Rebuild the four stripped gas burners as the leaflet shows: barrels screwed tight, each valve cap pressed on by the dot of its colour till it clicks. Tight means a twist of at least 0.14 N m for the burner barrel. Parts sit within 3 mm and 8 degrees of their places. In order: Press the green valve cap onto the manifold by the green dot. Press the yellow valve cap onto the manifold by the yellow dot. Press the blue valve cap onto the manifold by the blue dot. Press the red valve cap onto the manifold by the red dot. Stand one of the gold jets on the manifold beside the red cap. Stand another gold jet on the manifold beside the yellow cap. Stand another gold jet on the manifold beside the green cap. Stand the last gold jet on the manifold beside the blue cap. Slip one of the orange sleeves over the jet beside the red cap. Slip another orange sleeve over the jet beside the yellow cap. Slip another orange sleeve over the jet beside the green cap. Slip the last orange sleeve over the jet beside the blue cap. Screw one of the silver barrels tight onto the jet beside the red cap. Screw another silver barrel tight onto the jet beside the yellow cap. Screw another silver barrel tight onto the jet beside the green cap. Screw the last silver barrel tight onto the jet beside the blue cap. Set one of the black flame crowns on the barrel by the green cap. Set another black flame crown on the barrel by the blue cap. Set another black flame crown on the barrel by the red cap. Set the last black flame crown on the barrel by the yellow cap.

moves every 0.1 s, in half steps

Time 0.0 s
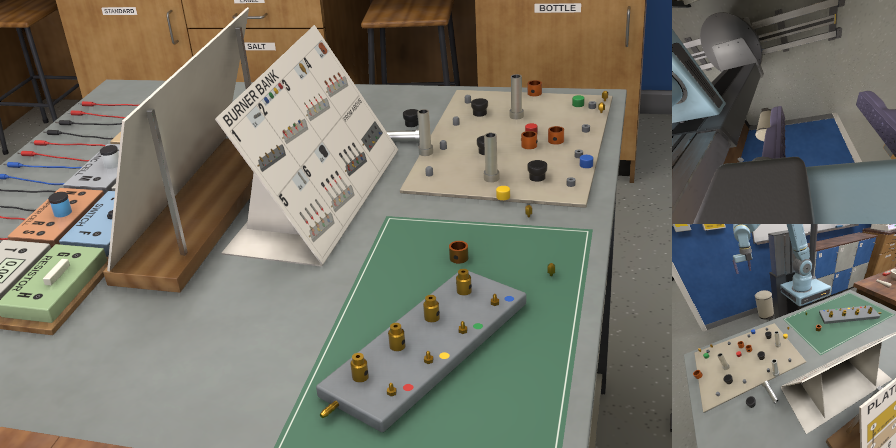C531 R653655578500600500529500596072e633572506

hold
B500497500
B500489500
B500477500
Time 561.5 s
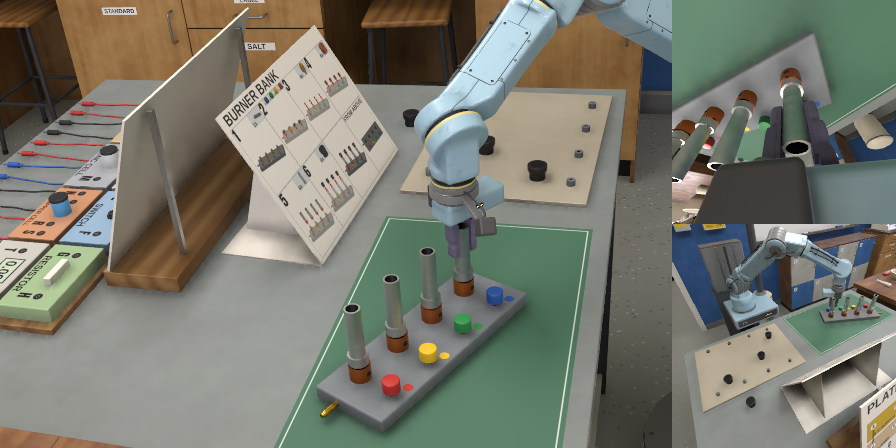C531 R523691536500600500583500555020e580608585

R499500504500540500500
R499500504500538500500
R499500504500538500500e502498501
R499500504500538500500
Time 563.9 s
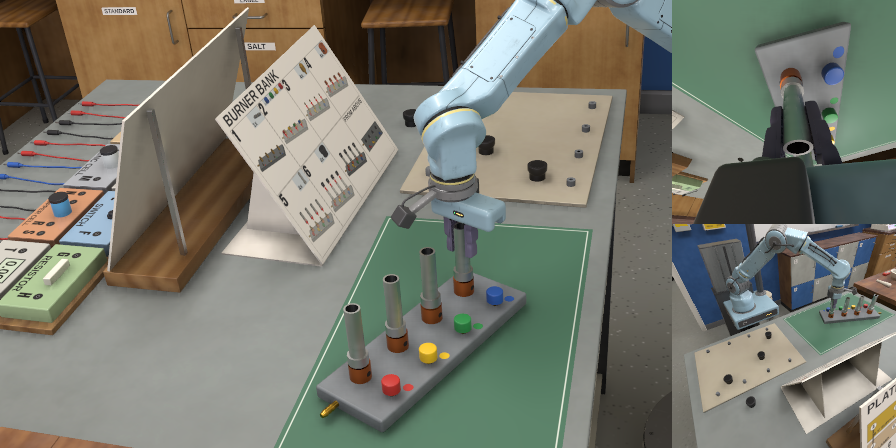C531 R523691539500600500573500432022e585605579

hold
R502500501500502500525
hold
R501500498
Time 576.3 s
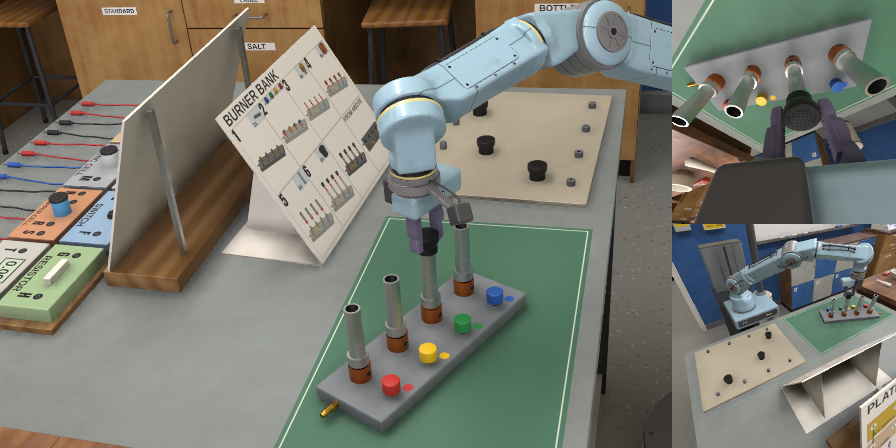C531 R509676519500600500567500574034e576624566

hold
R502500501
R502502501
R500504500
R500506500
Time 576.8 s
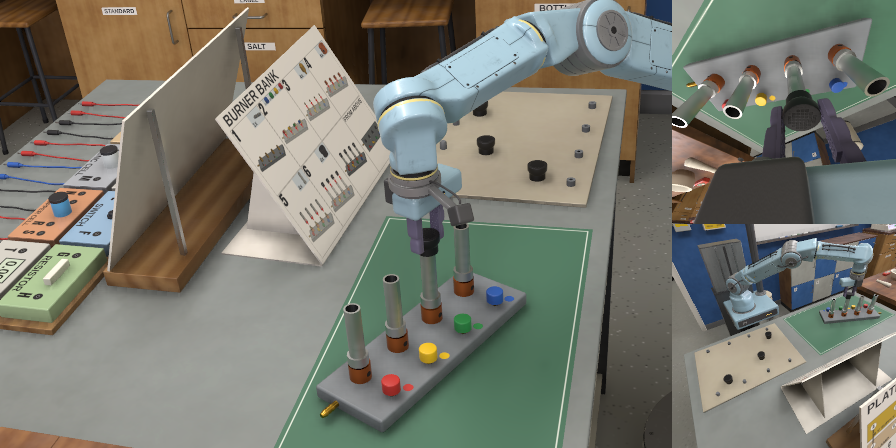C531 R509677519500600500567500574034e576624566

R500506500
R500504500
R501504498
R501504498
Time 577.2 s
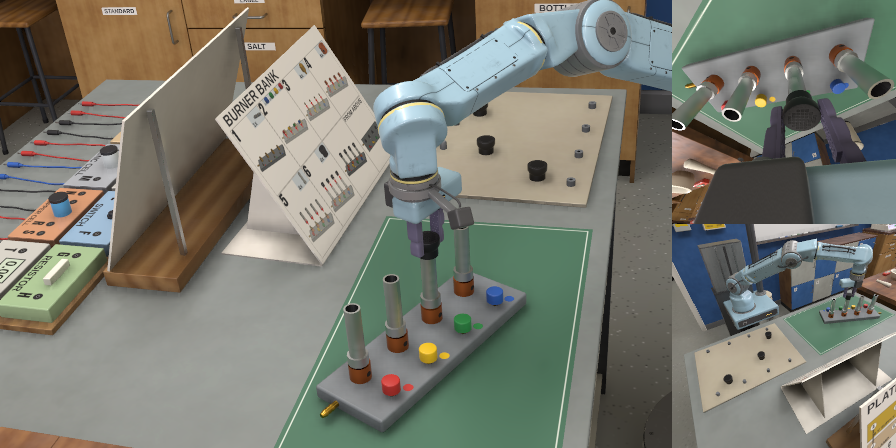C531 R509678519500600500567500574034e576624566

R500502500
hold
hold
R500502500
R500504500
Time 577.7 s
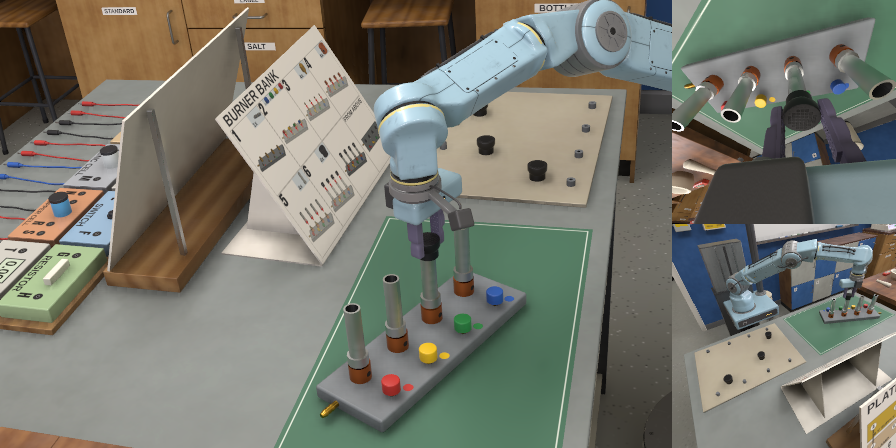C531 R509678519500600500567500574034e576624566

R500504500
R500504500
R500504500
R500504500
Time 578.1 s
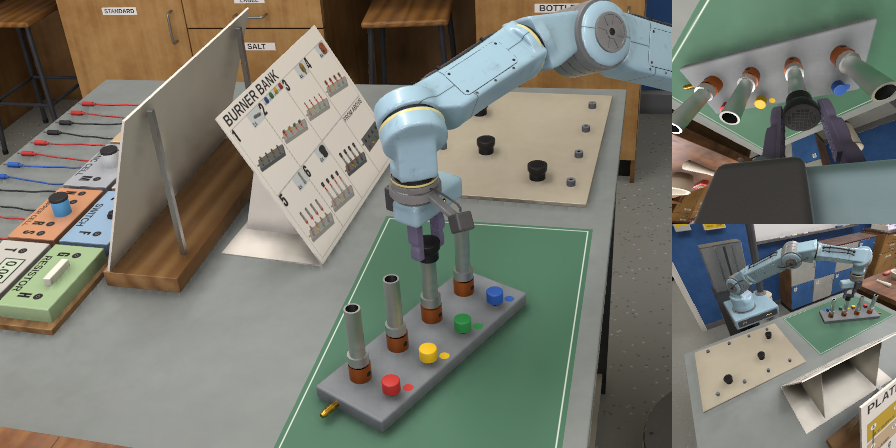C531 R509679519500600500567500574034e575624567

hold
R500502500
hold
hold
R500504500
R499506502
R499508502
R499510502
R500512500
R499514502
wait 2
R499510502
R500508500
R499506502
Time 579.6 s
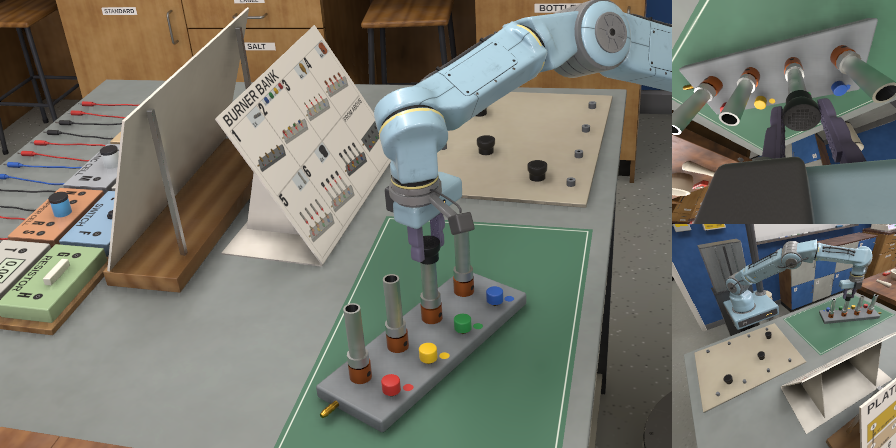C531 R509680519500600500567500574034e575624566

R499502502
R499500502
R499498502
hold
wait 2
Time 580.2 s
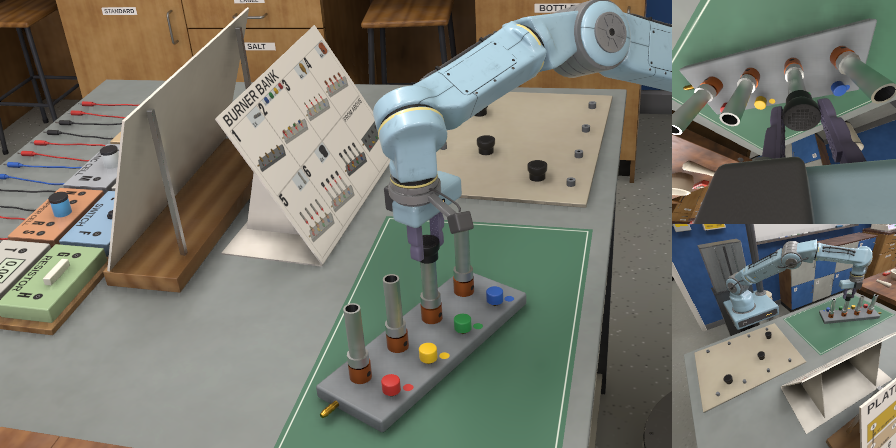C531 R509679519500600500567500574034e575624567

R500500500500500500514
R500500500500500500513
hold
hold
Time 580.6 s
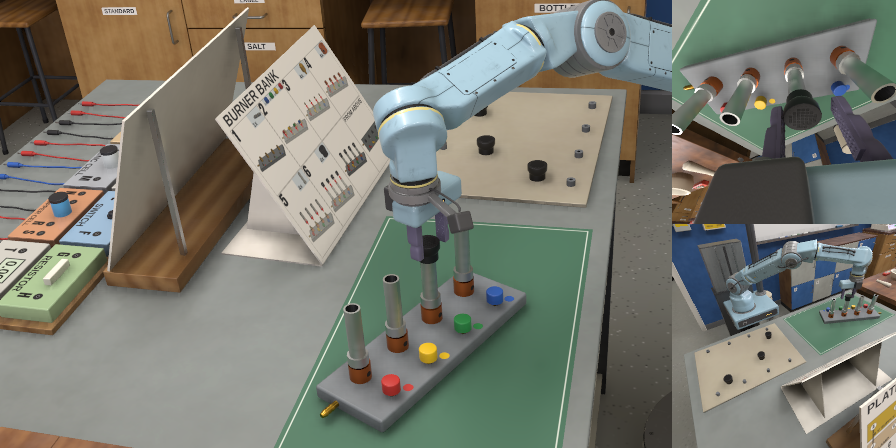C531 R509679519500600500567500574047e575624567

R500498497
R496496495
R495488497
R498474499
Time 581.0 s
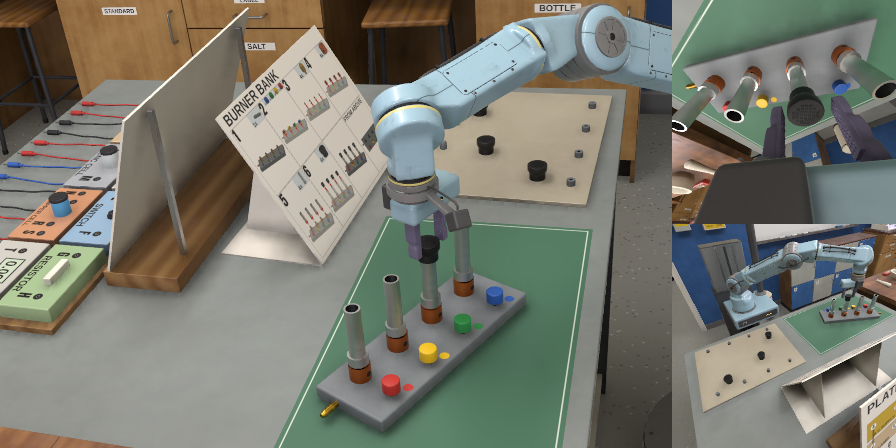C531 R508677519500600500567500574047e575625565

R501460506
R506454516e506478516
R509462539
R518478564
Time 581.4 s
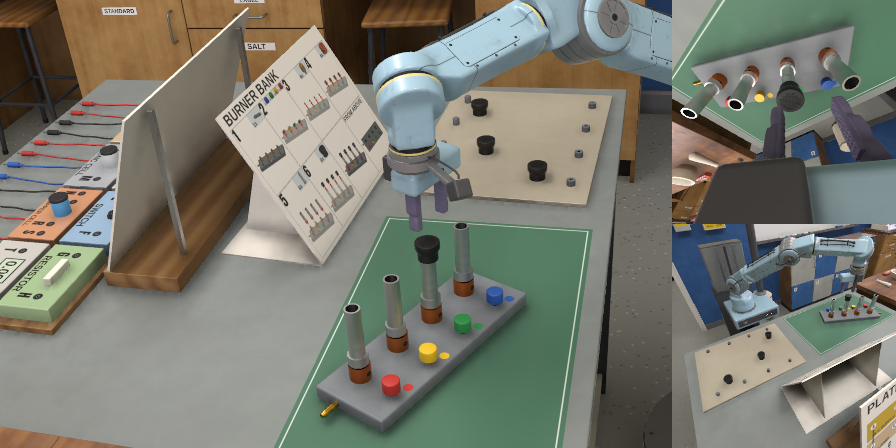C531 R510669524500600500567500574047e577620569

R524492583
R525496596
R524498598
R525500599
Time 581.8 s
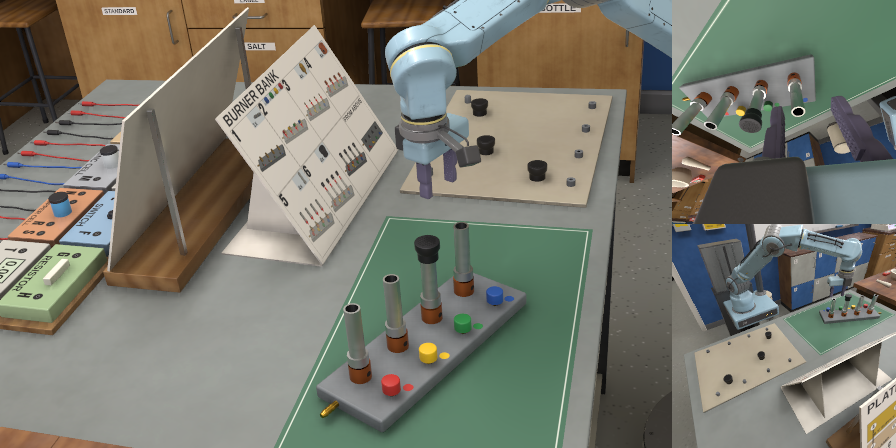C531 R515668545500600500567500574047e582606587

R526500597e530458575
R526500597
R524502598
R518504596
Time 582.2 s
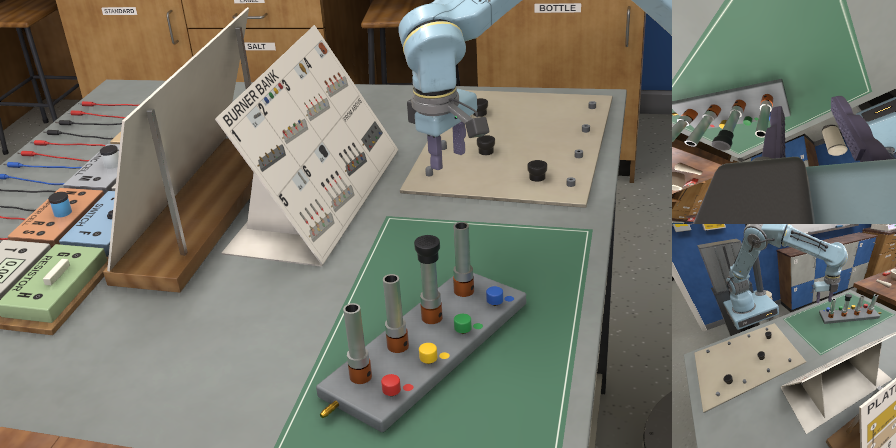C531 R521669566500600500567500574047e589597602

R518508596
R521510594
R521514594e528484554
R521518594e525490555
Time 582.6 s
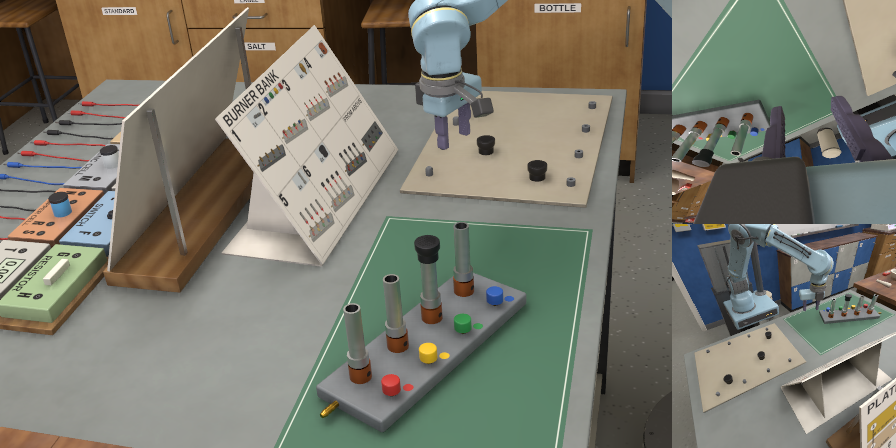C531 R525672587500600500567500574047e596592614

R519518594
R518518592
R518518596
R520516600
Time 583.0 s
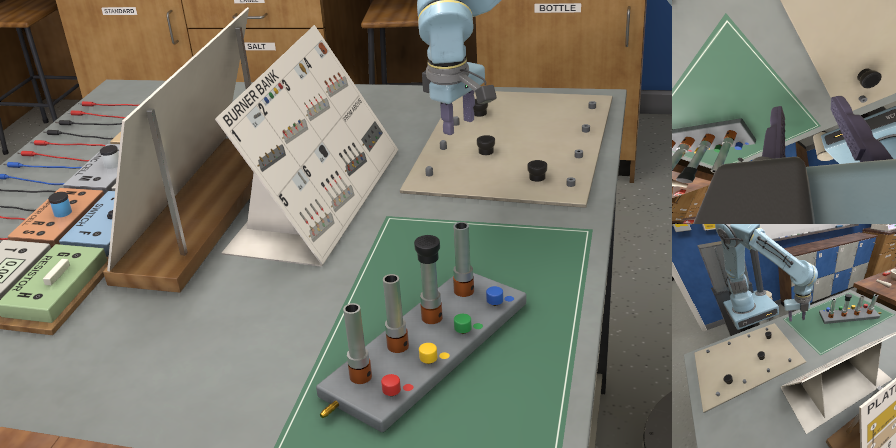C531 R529675608500600500567500574047e601591624

R522516599
R522520599e523502551
R524520598
R526520597
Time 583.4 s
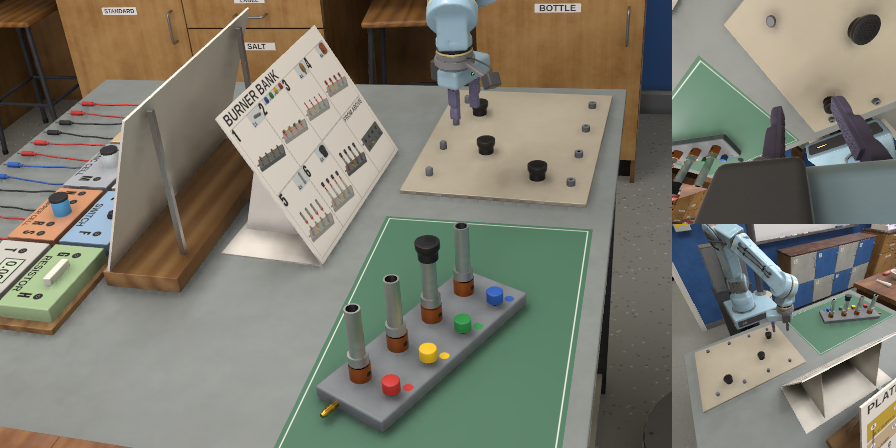C531 R534679628500600500567500574047e606591634

R526520595
R525520596
R523518595
R521516594e518516547
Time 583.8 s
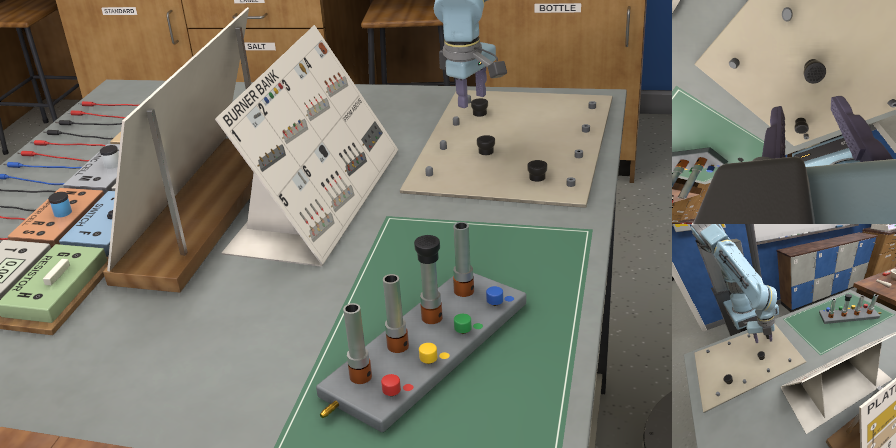C531 R540684651500600500567500574047e610593643

R522516597
R521516598
R520516596
R519518597
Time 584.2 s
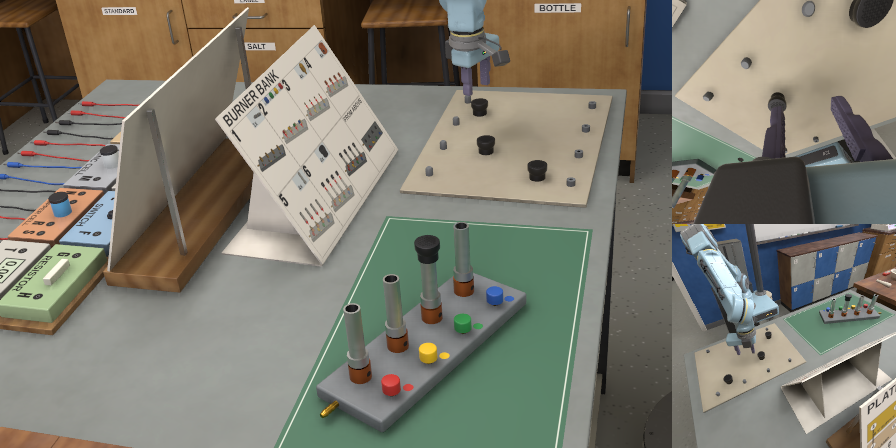C531 R544687673500600500567500574047e614597653

R519518597
R519516597e512534548
R517520590
R513530575
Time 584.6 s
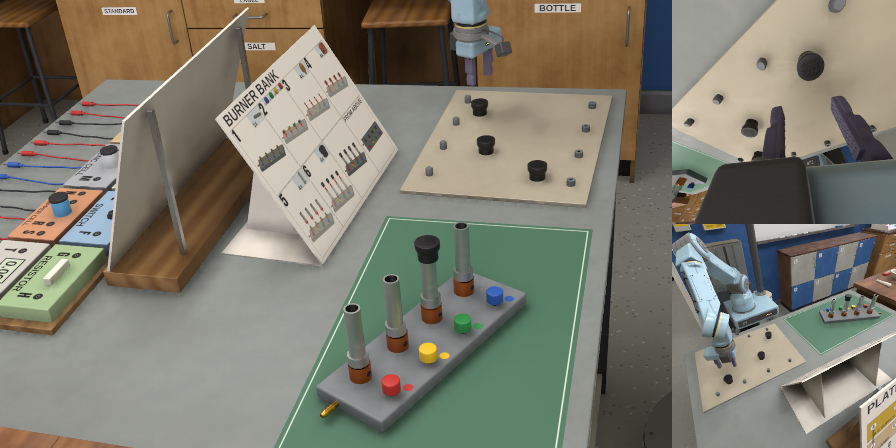C531 R548692693500600500567500574047e616604663

R507538549
R504544522
R501540506
R497530500
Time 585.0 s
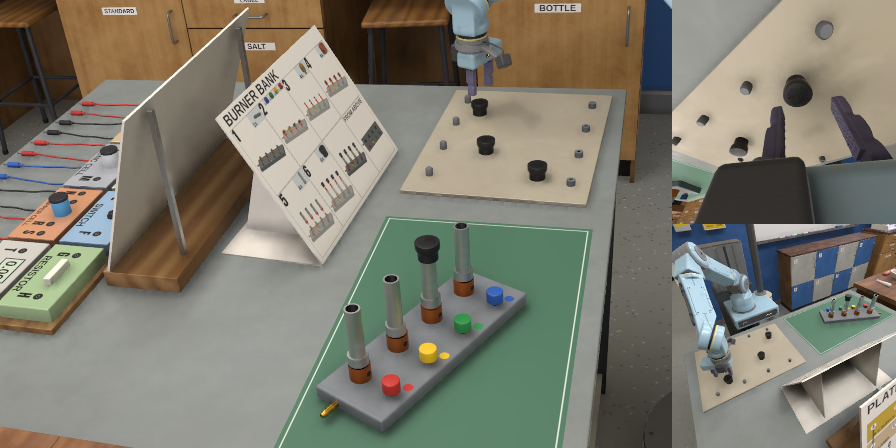C531 R549700698500600500567500574047e614610668

R498520499
hold
hold
hold
hold
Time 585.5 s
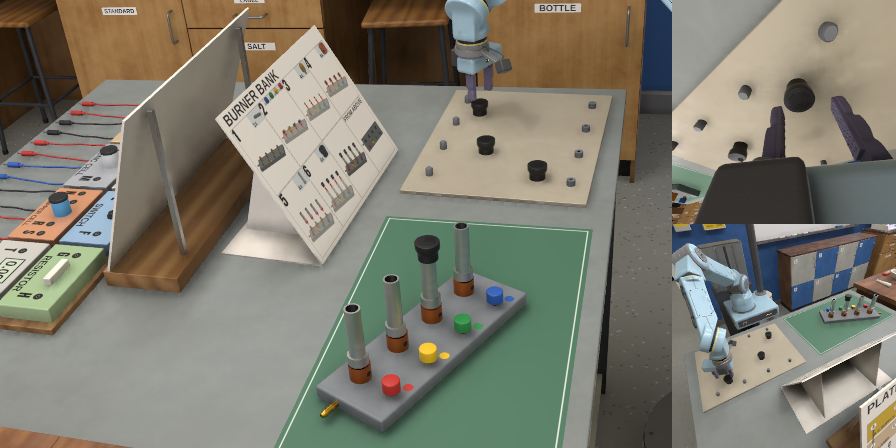C531 R549702697500600500567500574047e614611668

R500506497
R500512497
R500518497
R500520497
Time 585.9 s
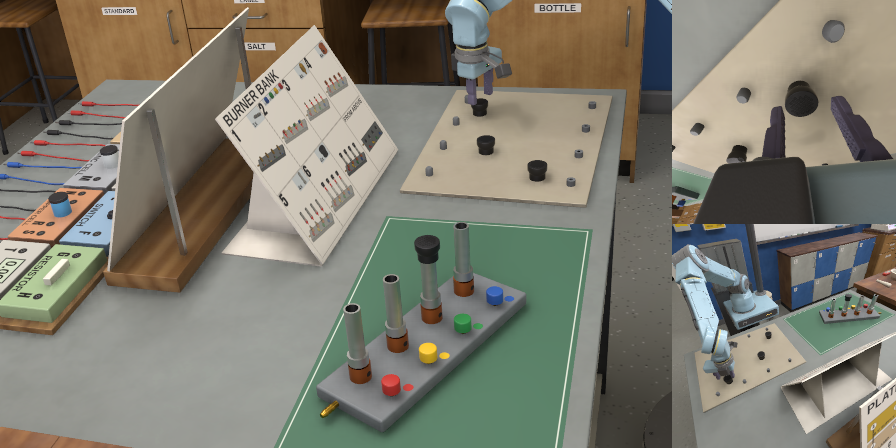C531 R549705697500600500567500574047e613612669

R501520498
R500520500
R500518500
R498512499
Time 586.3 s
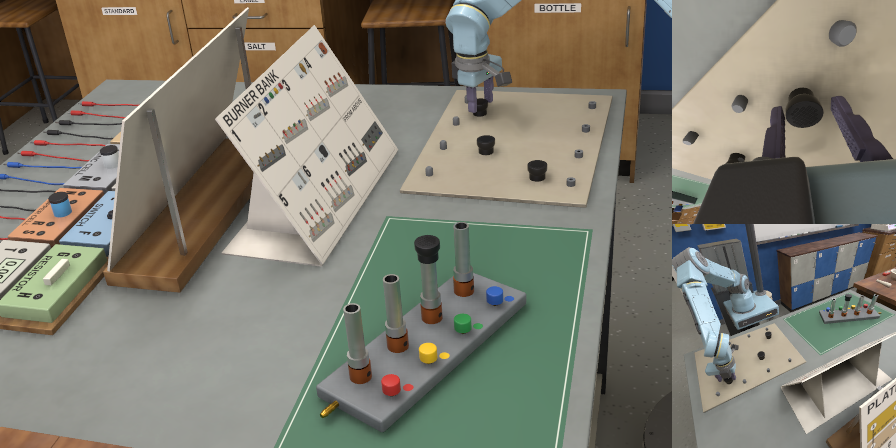C531 R549709697500600500567500574047e612614669

R498506499
hold
hold
R500500500500500500477
hold
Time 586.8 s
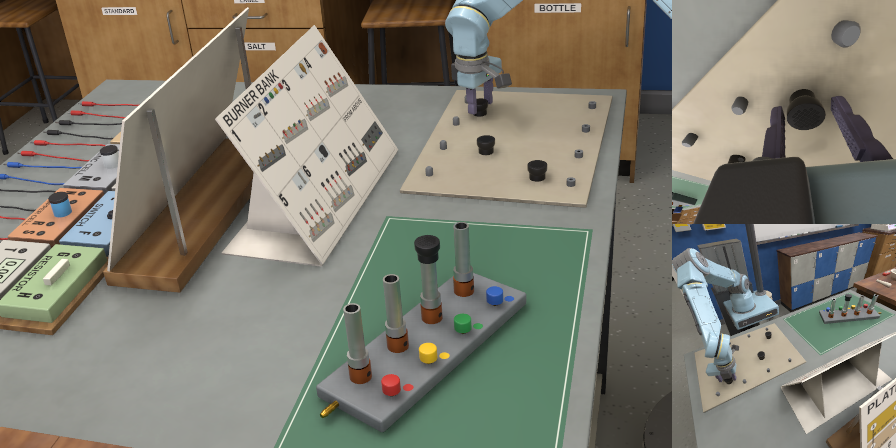C531 R548710697500600500567500574047e612615670

hold
hold
R500500500
hold
